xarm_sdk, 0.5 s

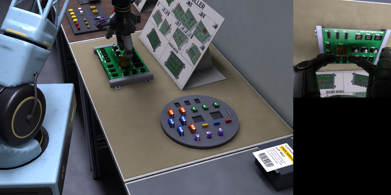R 302 653 88, -1 4 -100, -30 95 4, 31, tips 0 -28 157, 30 120 161, 0 26 160, -30 123 158. Camera 346 -684 919, 2 79 -62, 100 -3 0
arm.set_servo_cartesian([301.7, 653.1, 87.9, 177.7, 0.3, -162.4])
arm.set_gripper_position(172)
arm.move_thumb(0.0, -28.3, 157.3)
arm.move_index(30.3, 119.7, 161.4)
arm.move_middle(0.0, 25.9, 159.9)
arm.move_ring(-30.3, 123.5, 157.8)

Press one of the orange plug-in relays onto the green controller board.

arm.set_servo_cartesian([324.0, 613.3, 93.9, 177.8, 0.1, -168.3])
arm.set_gripper_position(75)
arm.move_thumb(0.0, -22.1, 157.8)
arm.move_index(30.3, 123.9, 157.2)
arm.move_middle(0.0, 19.0, 159.9)
arm.move_ring(-30.3, 123.8, 157.5)
